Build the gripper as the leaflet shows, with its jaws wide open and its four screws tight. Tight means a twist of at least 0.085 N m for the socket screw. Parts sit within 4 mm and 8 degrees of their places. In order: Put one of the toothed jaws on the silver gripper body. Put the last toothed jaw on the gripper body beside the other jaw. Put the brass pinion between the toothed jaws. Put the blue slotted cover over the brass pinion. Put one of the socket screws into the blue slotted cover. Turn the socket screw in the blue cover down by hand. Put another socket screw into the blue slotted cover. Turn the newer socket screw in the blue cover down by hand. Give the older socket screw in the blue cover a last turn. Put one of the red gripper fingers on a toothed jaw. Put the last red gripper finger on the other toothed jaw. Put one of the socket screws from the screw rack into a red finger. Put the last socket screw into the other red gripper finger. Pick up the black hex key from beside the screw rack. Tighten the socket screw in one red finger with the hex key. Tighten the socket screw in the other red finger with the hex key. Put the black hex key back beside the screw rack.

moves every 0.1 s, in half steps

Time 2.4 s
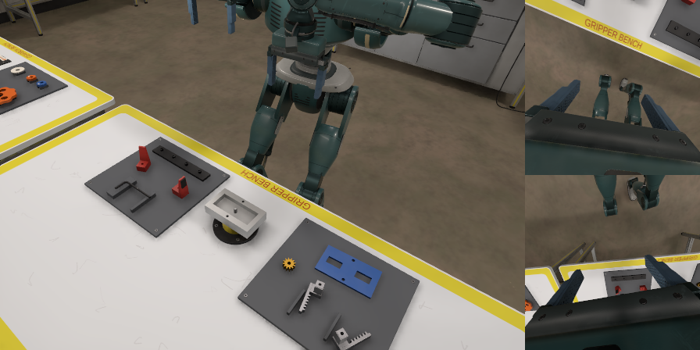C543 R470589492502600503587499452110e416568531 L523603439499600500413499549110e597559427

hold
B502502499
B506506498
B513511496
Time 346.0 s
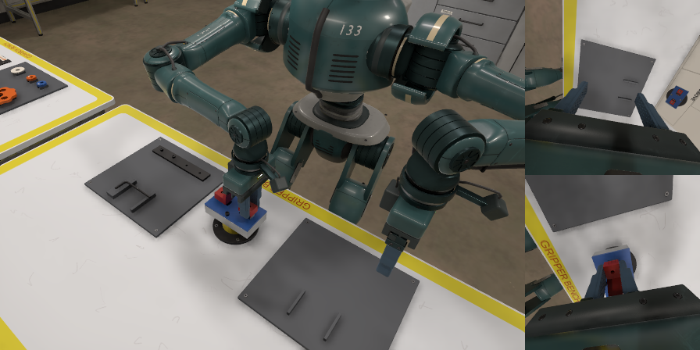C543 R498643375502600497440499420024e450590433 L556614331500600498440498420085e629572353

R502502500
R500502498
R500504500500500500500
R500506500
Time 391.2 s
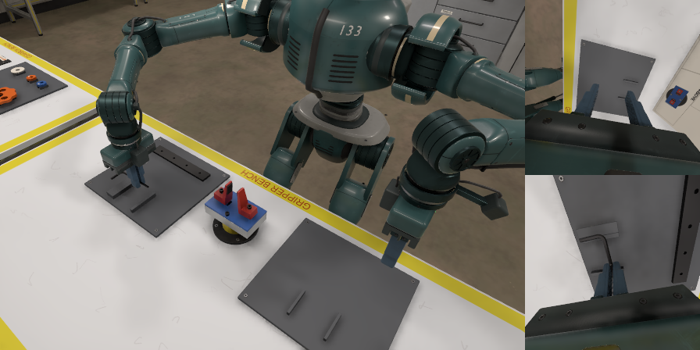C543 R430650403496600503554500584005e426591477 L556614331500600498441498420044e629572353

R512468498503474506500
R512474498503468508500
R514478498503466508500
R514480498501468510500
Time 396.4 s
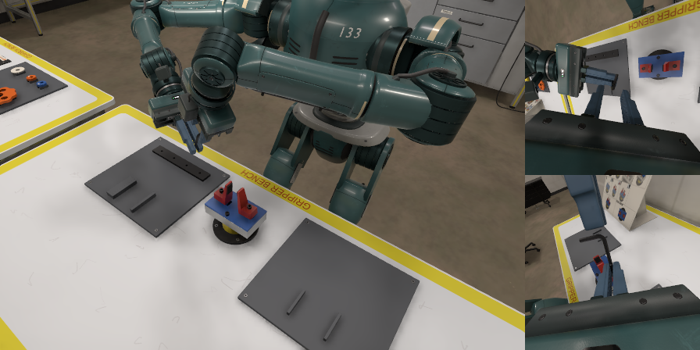C543 R471614390545547424414499449005e425585503 L474597384476587543544549425030e562562353

hold
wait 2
L498502498
L498504500
L496508503
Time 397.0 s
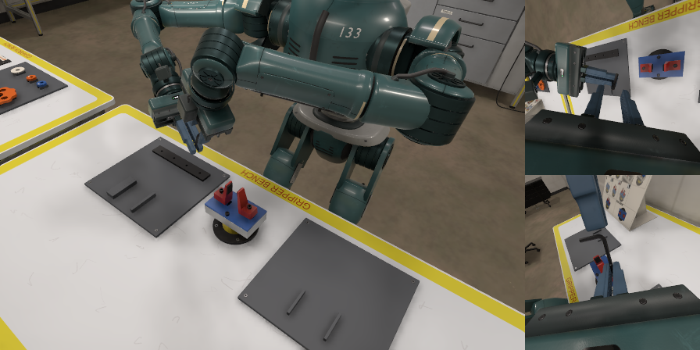C543 R471614390545547424414499449005e425585503 L474598384476587543544549425030e562563354

L495510505
L495514505
L495514507
L495514507
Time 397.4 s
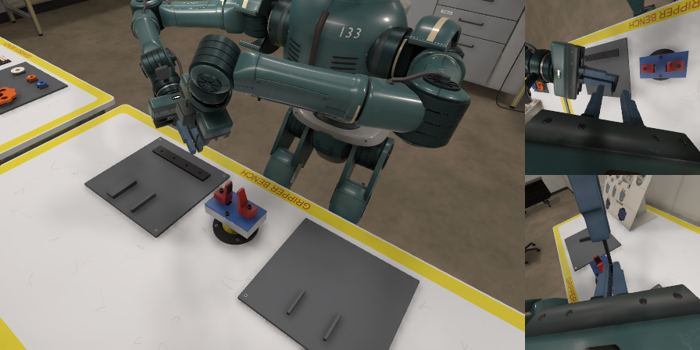C543 R471614390545547424414499449005e425585503 L473601385476587543544549425030e561564354

L493514505
L495514505
L497514507
L497514507
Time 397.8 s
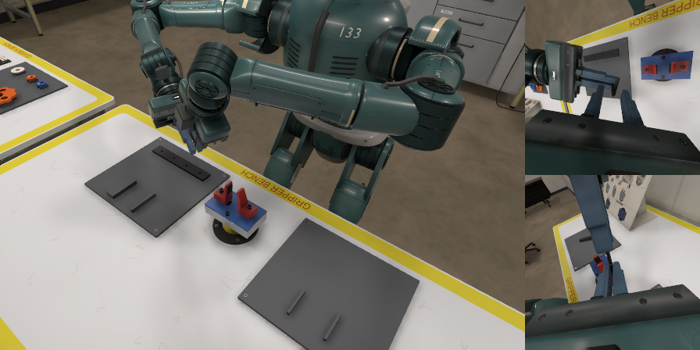C543 R471614390545547424414499449005e425585503 L472604387476587543544549424030e560565354

L497514505
L497512505
L499510504
L500508502
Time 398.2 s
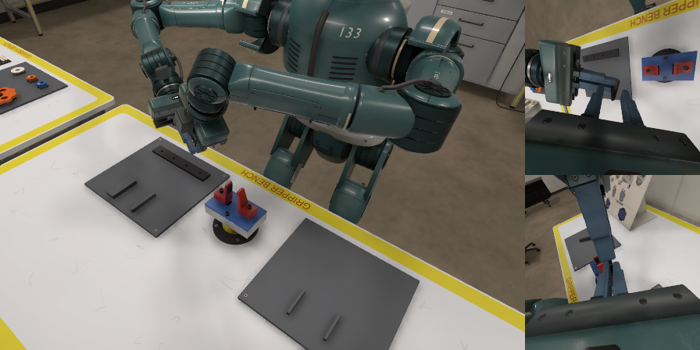C543 R471614390545547424414499449005e425585503 L471606388476587543544549425030e559566354

L500506502
hold
hold
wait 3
L500502500500500500470
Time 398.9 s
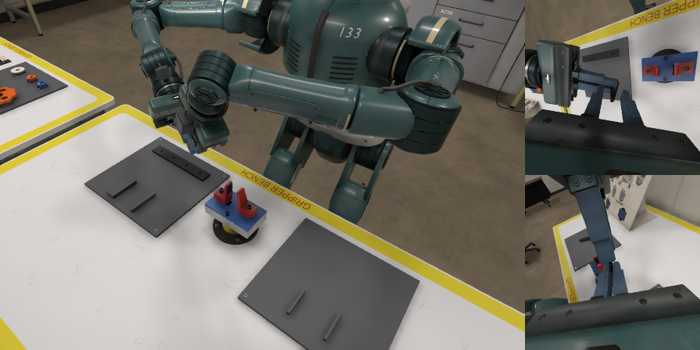C543 R471614390545547424414499449005e425585503 L471607388476587543544549425030e559567354

L500502502
hold
hold
hold
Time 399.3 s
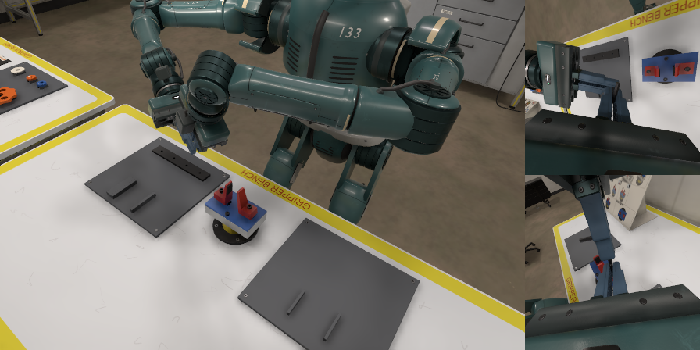C543 R471614390545547424414499449005e425585503 L471607388476587543544549425005e559567354

hold
hold
R500500500500500500521
hold
hold
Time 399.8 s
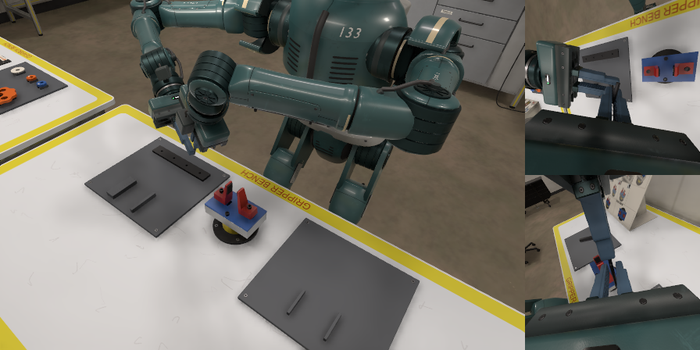C543 R471614390545547424414499449018e425585503 L471607388476587543544549425004e559567354

hold
hold
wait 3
R498498502
R497494507
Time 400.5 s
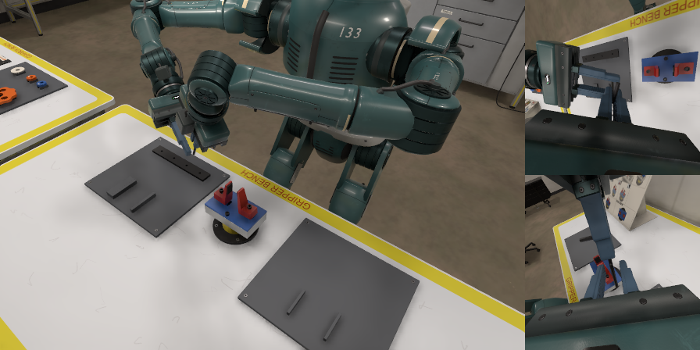C543 R471614390545547424414499449026e425585503 L471607388476587543544549425004e559567354

R490490518
R484486531
R476486542
R471488549
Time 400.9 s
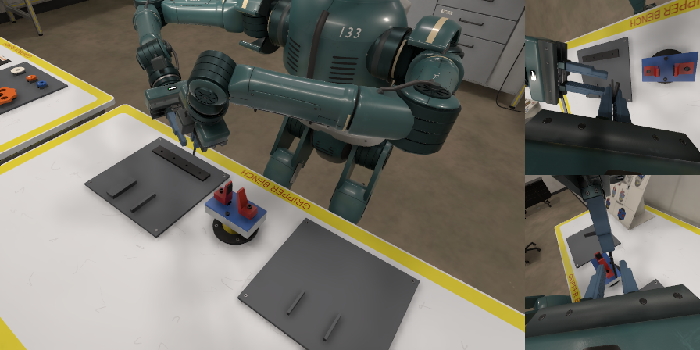C543 R467611396544547424414499449026e427584511 L471607388476587543544549425004e559567354

R468488555
R466490558
R466492556
R471498551
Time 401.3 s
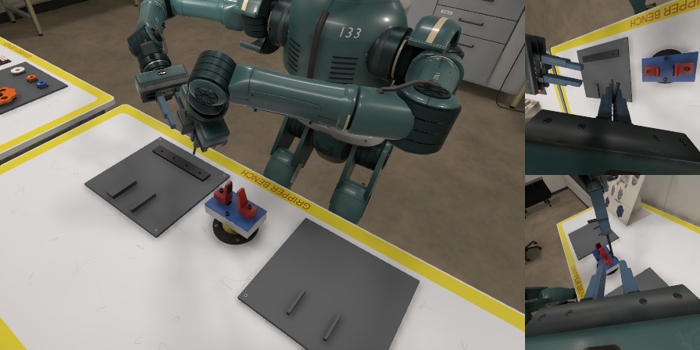C543 R460609408544547423414499450026e432581525 L471607388476587543544549425004e559567354

R480500539
R485502524
R492502511
R495502505
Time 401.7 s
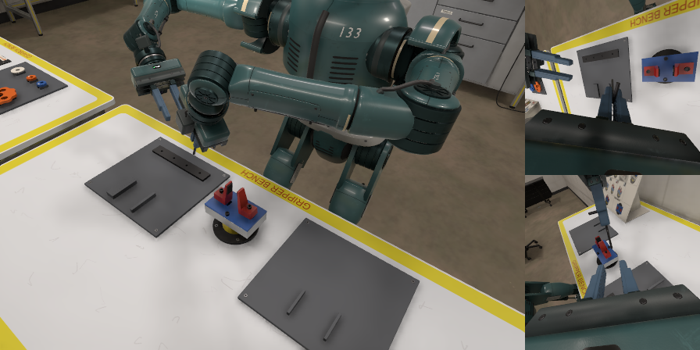C543 R456609414544547424414499449026e435580531 L471607388476587543544549425004e559567354

hold
hold
hold
L502500500498500498500
L504502499496500499500
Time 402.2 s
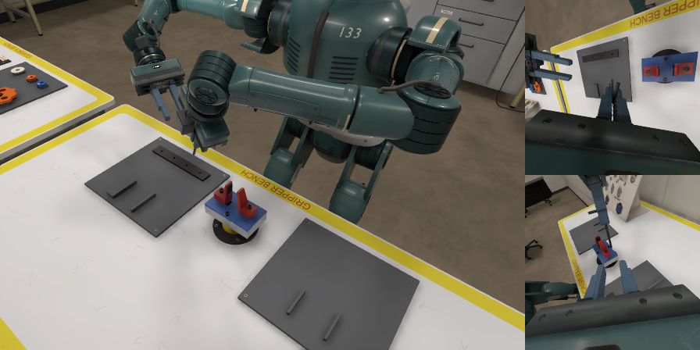C543 R456609415545547424414499449026e435580531 L471607388476588542544548424004e559567354

L506506501491502495500
L508508499487504494500
L510508499483504492500
L512510498480504491500
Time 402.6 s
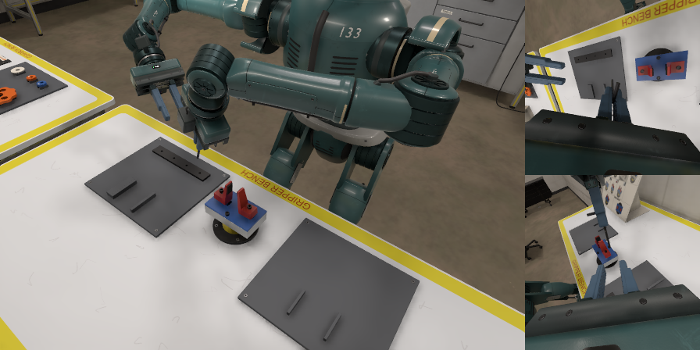C543 R456609415545547424414499449026e435580531 L473608388481592534544539419004e558564355

L512510498480506489500
L512510498480506489500
L512510498480506491500
L514508496480506491500
